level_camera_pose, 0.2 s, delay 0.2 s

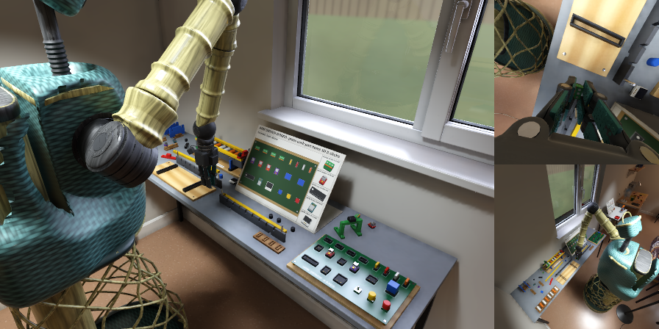R -162 696 1167, 0 100 0, 66 0 75, 14. Base. Camera 1515, 0 47 88, 100 1 0
R459674542500600500566500575014 B500500500

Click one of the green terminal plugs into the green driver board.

R472662527500600500564500577000
